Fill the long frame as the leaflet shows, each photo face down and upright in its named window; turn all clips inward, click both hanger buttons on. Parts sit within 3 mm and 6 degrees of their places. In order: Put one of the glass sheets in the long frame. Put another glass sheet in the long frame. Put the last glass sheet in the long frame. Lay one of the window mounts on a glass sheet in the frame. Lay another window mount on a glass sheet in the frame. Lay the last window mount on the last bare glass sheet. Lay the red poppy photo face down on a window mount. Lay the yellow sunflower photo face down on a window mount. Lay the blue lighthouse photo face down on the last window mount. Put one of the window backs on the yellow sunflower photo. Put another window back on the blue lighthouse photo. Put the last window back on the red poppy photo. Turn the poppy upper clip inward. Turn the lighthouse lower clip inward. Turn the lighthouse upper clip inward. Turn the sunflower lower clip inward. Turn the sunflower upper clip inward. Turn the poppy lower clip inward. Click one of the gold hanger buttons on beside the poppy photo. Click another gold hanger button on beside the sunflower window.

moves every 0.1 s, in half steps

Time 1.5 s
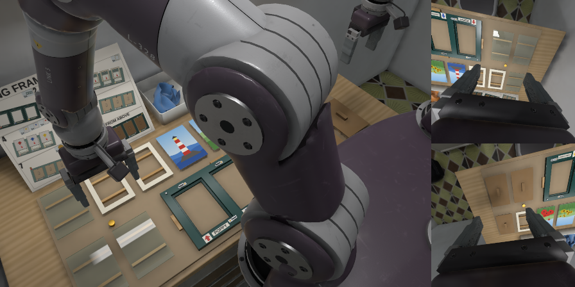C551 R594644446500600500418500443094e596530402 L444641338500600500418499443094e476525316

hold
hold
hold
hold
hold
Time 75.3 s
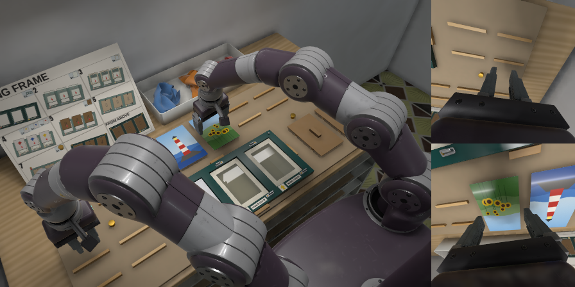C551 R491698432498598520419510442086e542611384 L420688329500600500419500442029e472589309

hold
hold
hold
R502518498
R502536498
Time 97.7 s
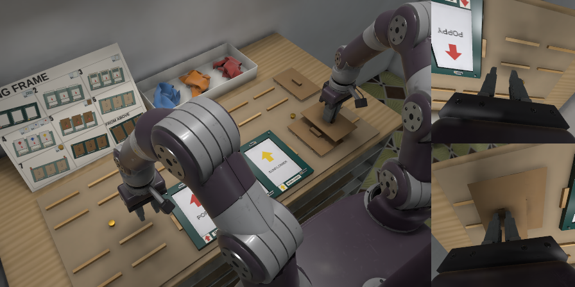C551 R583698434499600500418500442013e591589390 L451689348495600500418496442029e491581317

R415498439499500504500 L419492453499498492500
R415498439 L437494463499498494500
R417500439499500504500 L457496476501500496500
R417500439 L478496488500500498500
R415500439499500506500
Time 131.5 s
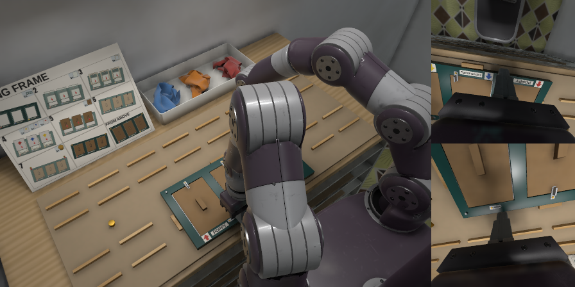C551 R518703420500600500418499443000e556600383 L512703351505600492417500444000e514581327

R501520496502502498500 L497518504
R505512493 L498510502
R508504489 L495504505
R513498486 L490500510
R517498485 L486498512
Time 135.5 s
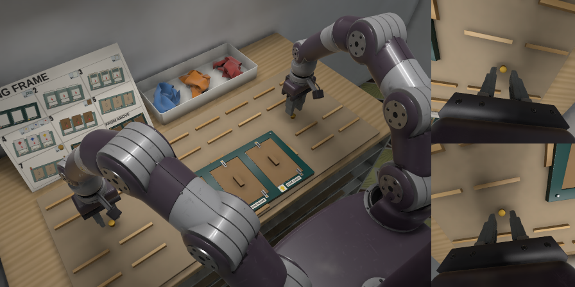C551 R559701449500600500419500442030e578600398 L425702352501600500419501442030e468599323

L494498499
hold
hold
R504518501 L507516497
R506534503 L509532495
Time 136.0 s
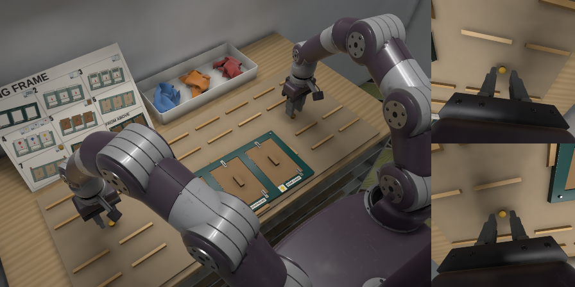C551 R560704449500600500419500442030e578601399 L424704352500600500419500442030e468600323

R504534503 L507532497502500502500
R502524498500500500494 L502524498502500502494
R503512496 L502514498
R502504498
hold
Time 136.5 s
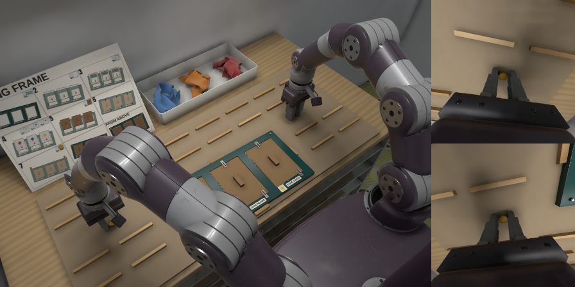C551 R560709449500600500419500442024e577605401 L425709352499600500419500442024e466603324

hold
R500498498500500500476 L500498498500500500476
hold
hold
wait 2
R502494500 L502494498
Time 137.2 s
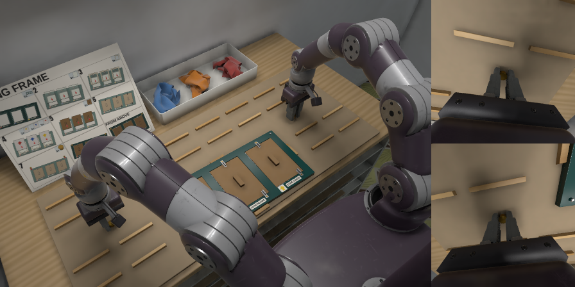C551 R560709449500600500419500442017e577605401 L425709352499600500419500442016e466603324

R502488500 L502488498
R500472498 L502472500
R497460493 L506460503
R485466481 L521464510
R471478467500500500500 L539478521
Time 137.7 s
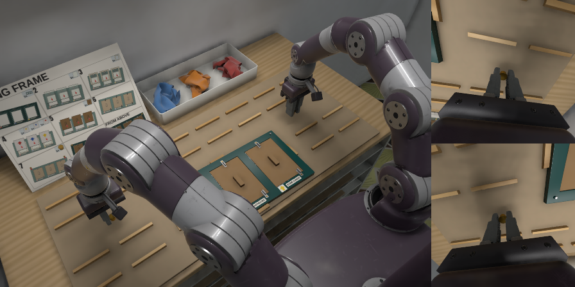C551 R557702447500600500419500442017e577600398 L428702353499600500419499442016e470598324

R454490451 L559490537
R440500439 L573498547
R434502434 L581500551
R438500434 L582500551
R452500447 L582500551
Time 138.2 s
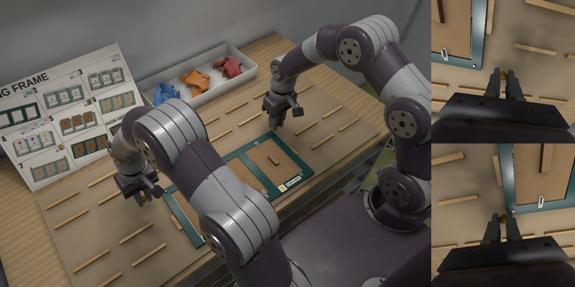C551 R541702430501600500419501442017e569597389 L448702367499600500419499442016e480594330

R469500466 L577500548
R487500483 L561500537
L541500523
R500498498 L520500512
hold
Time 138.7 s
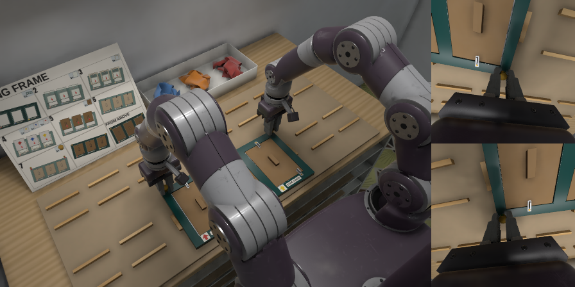C551 R538702427500600500419500442017e567596387 L460702374499600500419500442016e487594335

L502498498
hold
hold
hold
R500504498 L500504500
R500510498 L500510500
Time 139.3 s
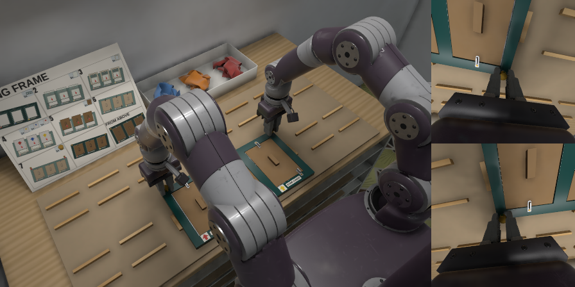C551 R538702427500600500419500442017e567596387 L460702375500600500419500442016e487594336

R500510498 L500510498
R500508498 L502508498
R502508498 L502506498
R502508498 L500508498
R502510498 L500512498
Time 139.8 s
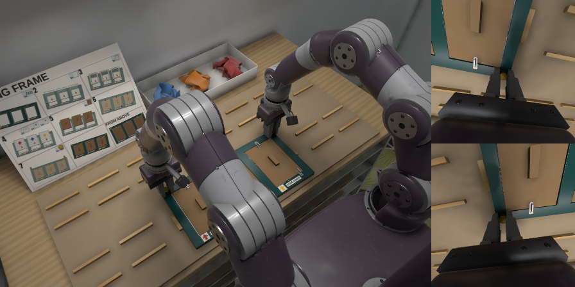C551 R538705427500600500419500442017e566598388 L460705375499600500419500442016e487596337

R500510498 L502510498
R500502498 L502502498
R501498496 L502498498
hold
hold
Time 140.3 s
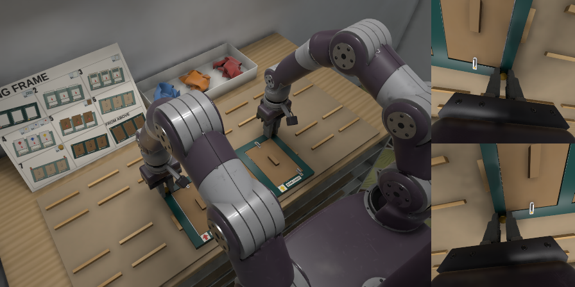C551 R538706427500600500419500442017e566598388 L460706375499600500419500442016e486596337

R501498496500500500515 L502498498500500500515
R501498496500500500508 L502498498500500500508
hold
hold
R502496500 L500496498
R502492500 L500492498
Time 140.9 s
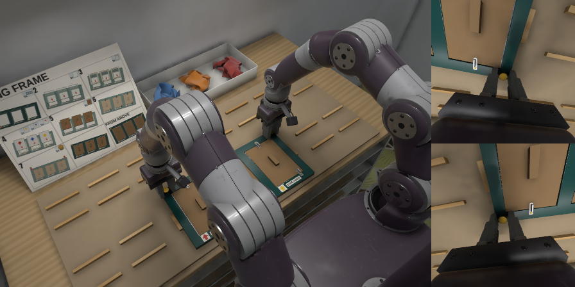C551 R538706427500600500419500442025e566598388 L460705375499600500419500442024e487596337

R500486498500500500497 L502486498500500500497
R500480498 L502480498
R502478498500500500486 L500478500500500500486
hold
R500498500500500500495 L500498498500500500495
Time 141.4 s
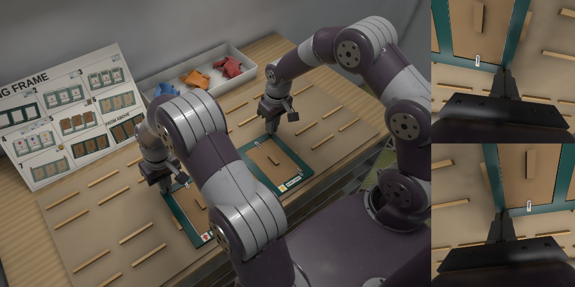C551 R538702427500600500419500442005e567596386 L460701375499600500419500442005e488594335

R500506500 L502504498
R500508498 L502508498
R500510498 L500510498
R500508498 L500510498
R502508498
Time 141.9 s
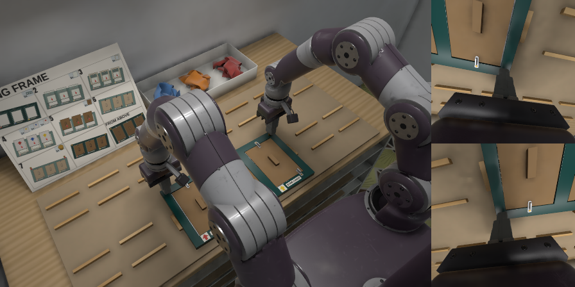C551 R538703427500600500419500442000e567597387 L460703375499600500419500442000e487595336

hold
hold
R502498498 L500496498
R502484498500500500530 L502482498500500500532
R503456496 L503454494
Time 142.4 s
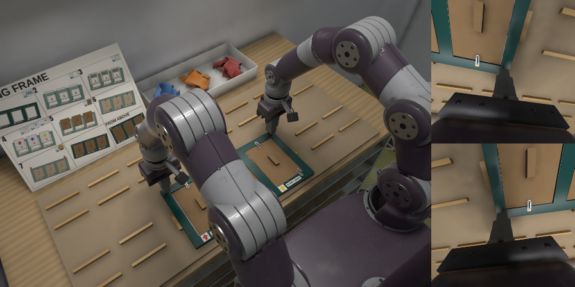C551 R538701427500600500419500442015e567596387 L460701375500600500419500442000e488594335

R508432489500500500540 L508430487500500500540
R516418478500500500522 L517416473500500500540
R524414468500500500524 L526414458500500498540
R530416456 L532420447498500498540
R533424453498500498506 L535428441498500500540
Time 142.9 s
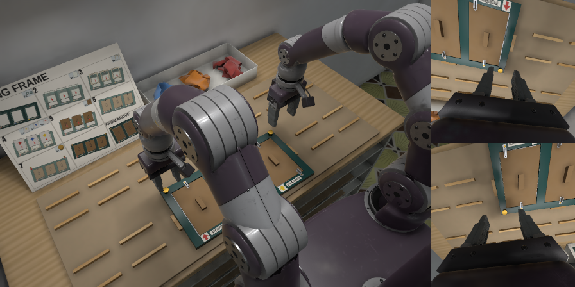C551 R544679419499600501419500442070e576583374 L466679364500600501418500442051e497580321

R527442462 L529444450498500500530
R519462475 L520462467
R508482487 L509482485
hold
hold
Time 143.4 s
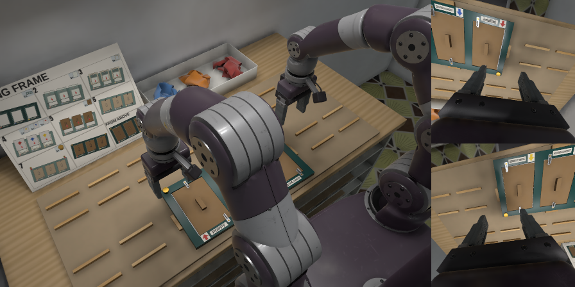C551 R547672415500600500419500442070e581579367 L469672359500600500418500442070e503575313

R502498498
L503498496
hold
hold
hold
